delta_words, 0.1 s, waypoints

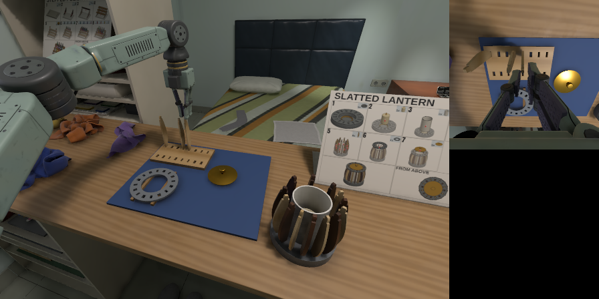R -150 301 679, 1 100 -1, 96 -1 -27, 12. Base. Camera 1265, -1 57 82, 100 2 0

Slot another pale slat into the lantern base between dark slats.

R left 2 down 1 away 2 tipaway 0 B500500500
